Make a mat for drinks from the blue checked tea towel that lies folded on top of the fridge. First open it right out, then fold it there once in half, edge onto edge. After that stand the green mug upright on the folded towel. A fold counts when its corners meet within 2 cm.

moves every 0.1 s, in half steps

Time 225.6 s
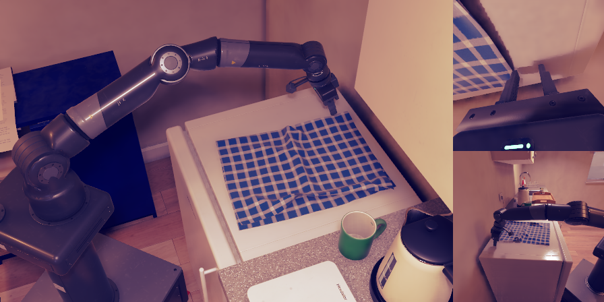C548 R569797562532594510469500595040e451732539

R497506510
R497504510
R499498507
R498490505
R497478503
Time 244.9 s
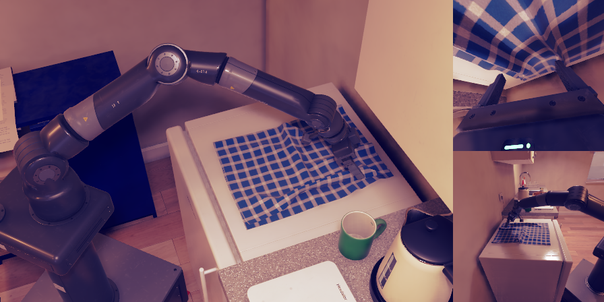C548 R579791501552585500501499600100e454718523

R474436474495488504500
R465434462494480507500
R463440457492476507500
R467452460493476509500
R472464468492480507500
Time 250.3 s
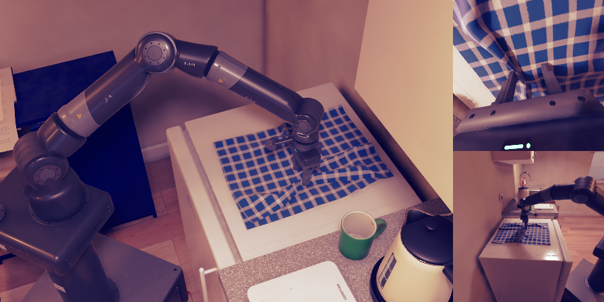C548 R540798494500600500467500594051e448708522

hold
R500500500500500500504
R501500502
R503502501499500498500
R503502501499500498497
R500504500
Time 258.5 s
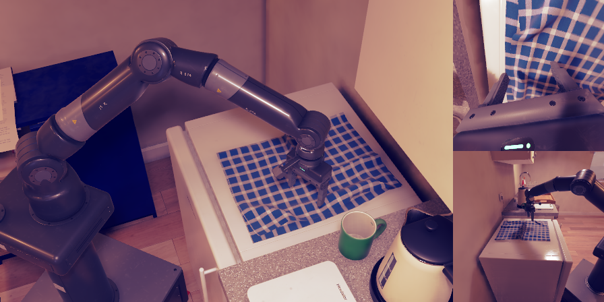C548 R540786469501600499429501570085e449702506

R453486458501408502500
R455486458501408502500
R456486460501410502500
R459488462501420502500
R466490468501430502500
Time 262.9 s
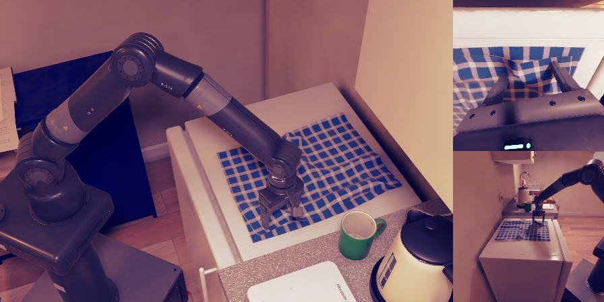C548 R523799459501600500417500444087e442690492

R499508498501498502511
R497508497
R496508495499500503517
R493508494
R494508496
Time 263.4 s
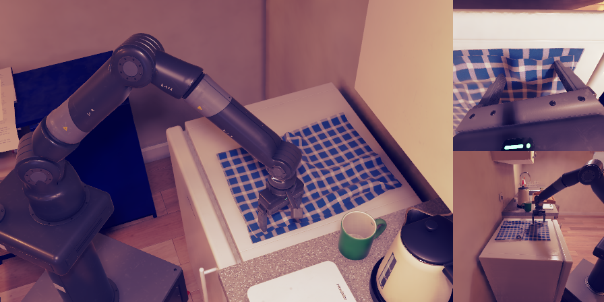C548 R522799458500600500417500444103e442690492

R493508499
R492508497
hold
R495504498
R497486497
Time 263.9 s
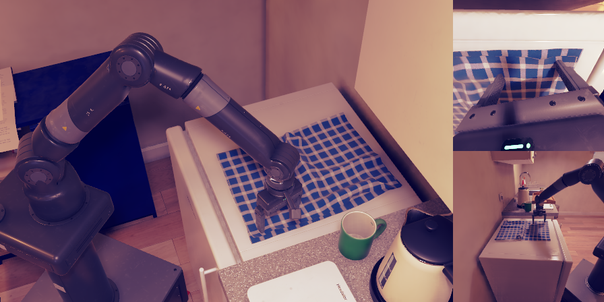C548 R521799458500600500417500444104e442689491

R499464496
R504440494500498500500
R506430489500494500500
R508434482500492500500
R507446480500490500500
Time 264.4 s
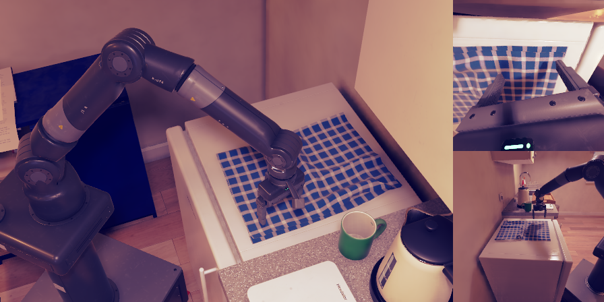C548 R522785455500600500419500441104e438685490

R508458482500492500500
R507466486500494500500
R503482492500496500500
hold
hold
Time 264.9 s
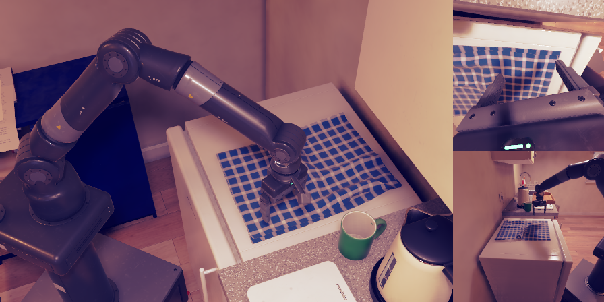C548 R523778452500600500423500437104e436684488

R500500500
hold
R505484496500490494506
R512458487499474486500
R523428476496458474500
R531406470495444465500
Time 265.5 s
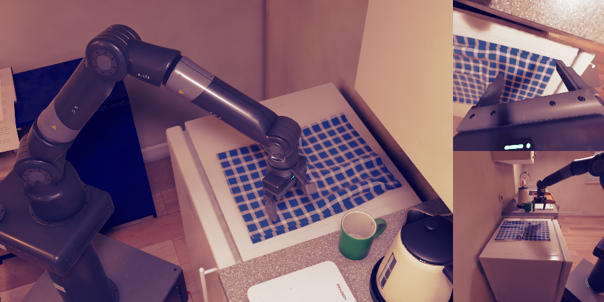C548 R526768449513599499439508421104e432680486

R543402463491436461500
R559414453488438460500
R574438442485446463500
R584460434484452465500
R584476436486460469500
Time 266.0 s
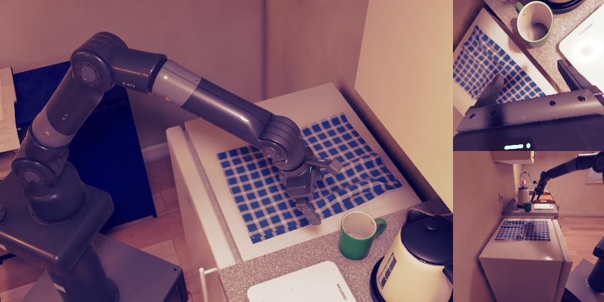C548 R544750435544590502488508401110e427677475

R576484442487468473500
R561488454489474478500
R548490464491480482500
R532494477493486488500
R515498490
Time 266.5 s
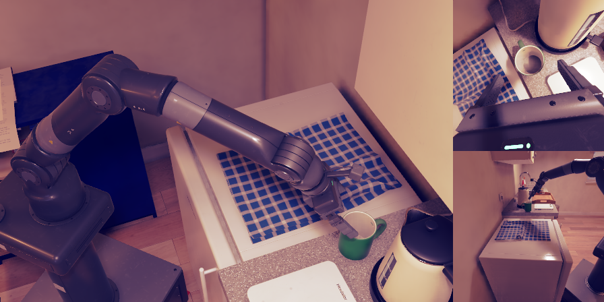C548 R557748425557582504508500400110e433684464

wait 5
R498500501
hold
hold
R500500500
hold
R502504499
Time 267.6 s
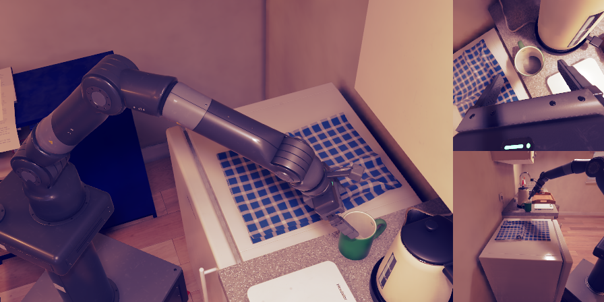C548 R556748425557582504507500400110e433684464

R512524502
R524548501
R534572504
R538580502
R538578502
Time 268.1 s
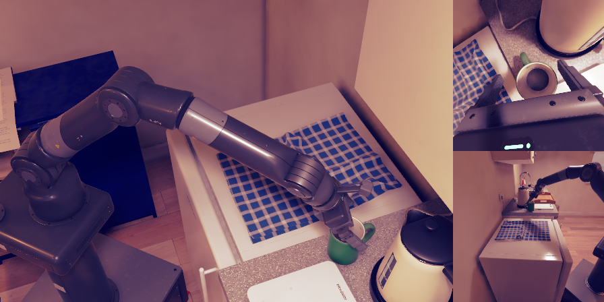C548 R563761426557582504507500400110e440691462

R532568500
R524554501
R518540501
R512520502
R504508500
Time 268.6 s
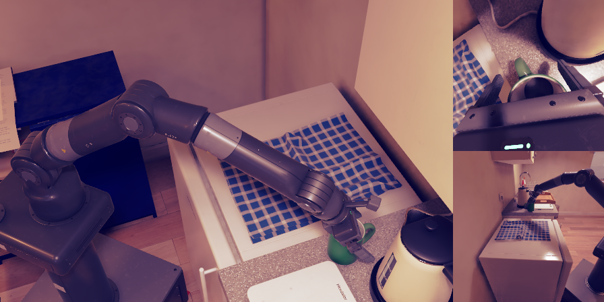C548 R569774426557582504507500400110e446699461

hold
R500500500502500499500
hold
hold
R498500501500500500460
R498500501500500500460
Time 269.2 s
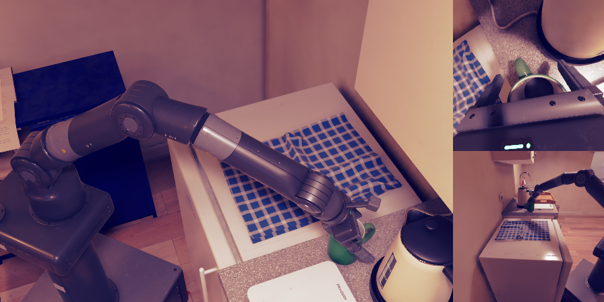C548 R569774426557582505507501400110e446699460

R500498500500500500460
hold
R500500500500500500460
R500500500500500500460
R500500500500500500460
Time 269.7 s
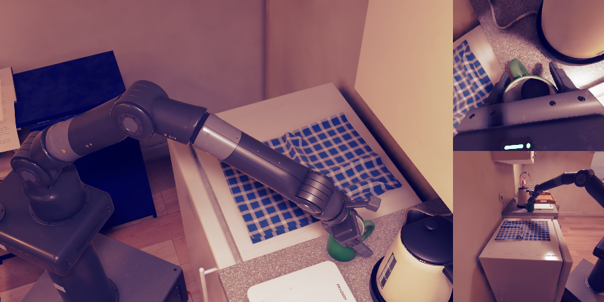C548 R569774426557582505507501400080e446699460

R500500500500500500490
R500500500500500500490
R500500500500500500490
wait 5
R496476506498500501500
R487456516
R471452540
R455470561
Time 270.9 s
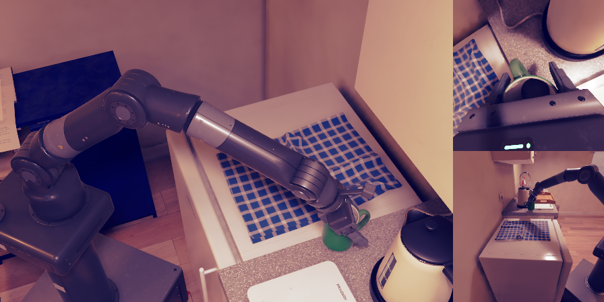C548 R565767432557582504507500400079e443693463

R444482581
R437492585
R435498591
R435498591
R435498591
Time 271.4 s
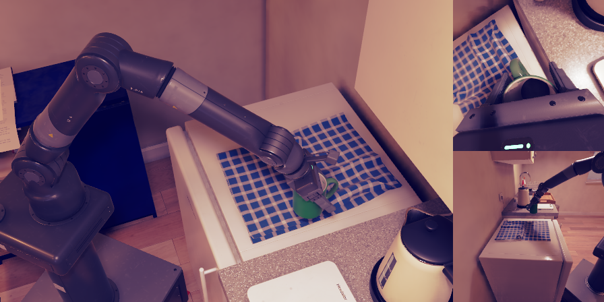C548 R551766452558582504507500400079e428678475

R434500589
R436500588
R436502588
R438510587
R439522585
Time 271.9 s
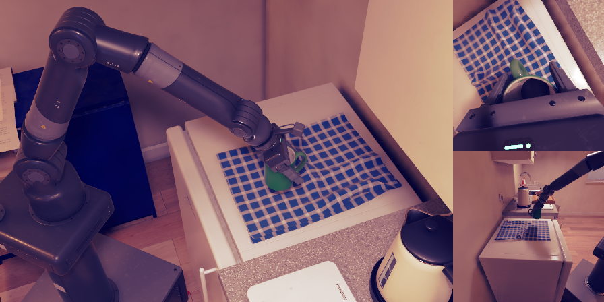C548 R534767475558582504507500400079e415669486

R446538575
R455552565
R468560545
R481558527
R491550510
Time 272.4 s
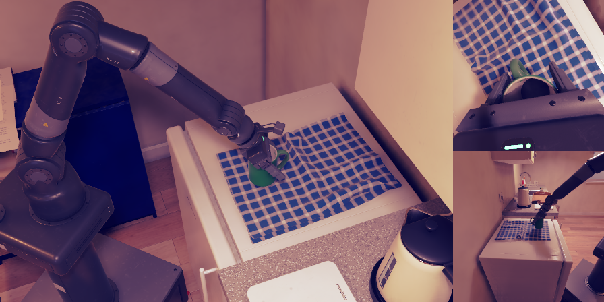C548 R524782490557582504507500400079e413669490

R497538503
R499520498
hold
hold
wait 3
R500500500
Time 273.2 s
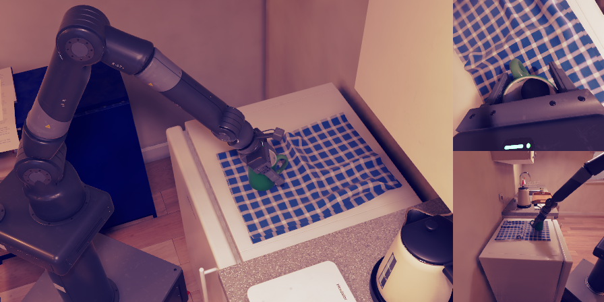C548 R524786490557582504507500400079e416670489

R500502500
R499506498
R497506499
R498506501
R500504500
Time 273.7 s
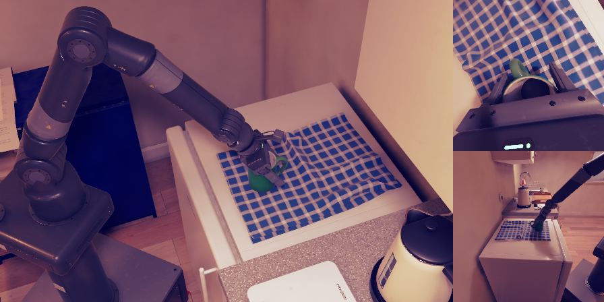C548 R524788490557582504507500400079e417671488

R500506500
R500506500
R498506501
R500498500
hold
R500498500
hold
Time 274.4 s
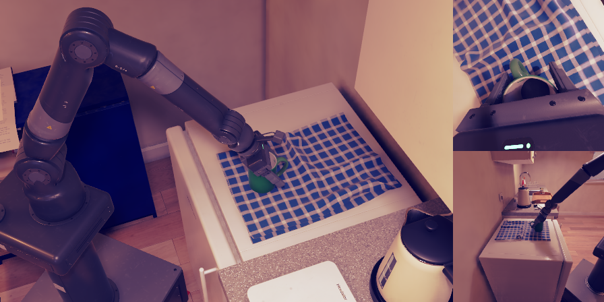C548 R524789490557582504507500400079e418671488

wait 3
R497500499
hold
R497502499
hold
R500498500
hold
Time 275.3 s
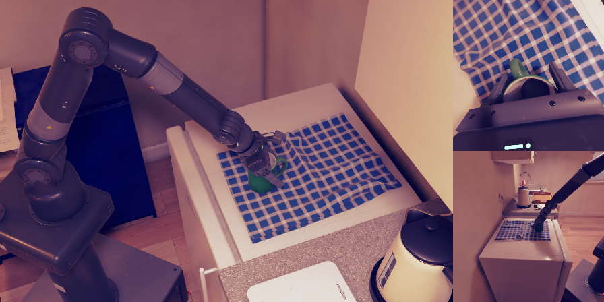C548 R524789490557582504507500400079e418671488

hold
hold
hold
hold
R500500500500500500531
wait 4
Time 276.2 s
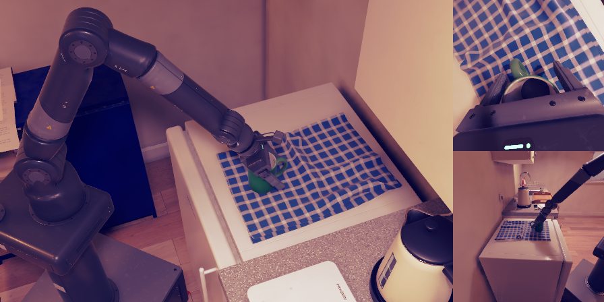C548 R524789490557582504507500400099e418671488

hold
hold
hold
R497472499
R496442500499498498500
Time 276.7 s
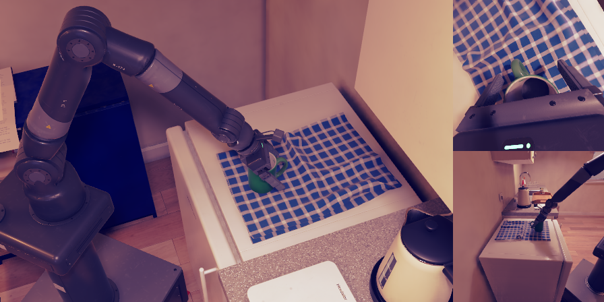C548 R523785490557582504507500400110e417670488

R496416500
R493408499
R482406499
R468412496
R450422494
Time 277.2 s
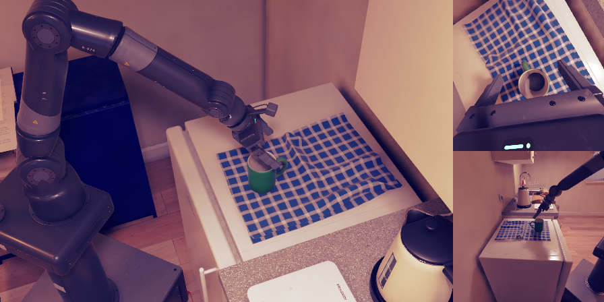C548 R519764489558581505508500400110e401663491

R434430492
R427436490
R427438490
R434444492
R443452493
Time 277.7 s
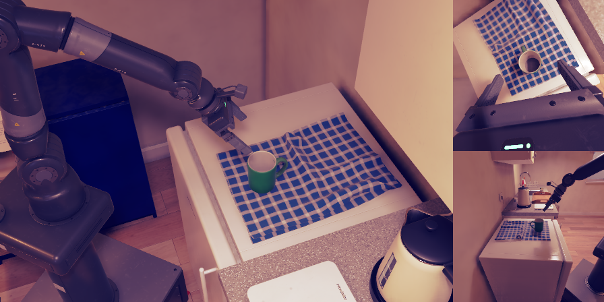C548 R502748487558581505508500400110e377658485

R455462494
R466472496
R481484497
hold
hold
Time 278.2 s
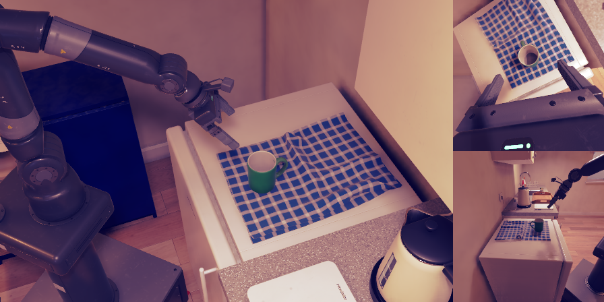C548 R494741486558582505508500400110e367657482

hold
hold
hold
hold
hold
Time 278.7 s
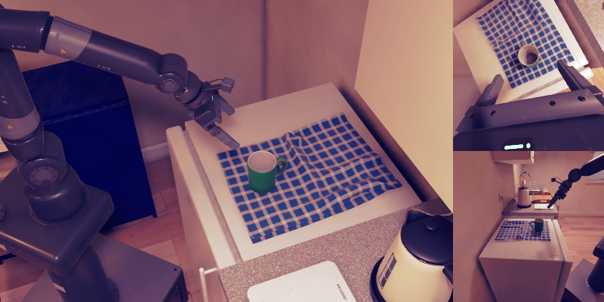C548 R494741486558582505508500400110e367657482

hold
hold
hold
hold
hold
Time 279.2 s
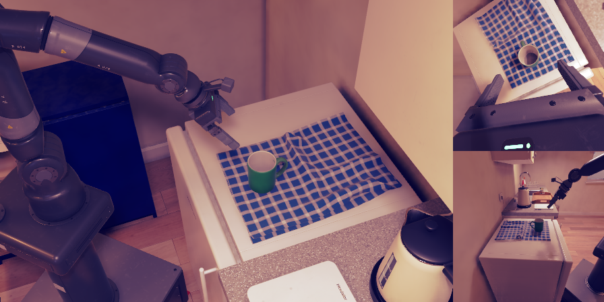C548 R494741486558582505508500400110e367657482

done
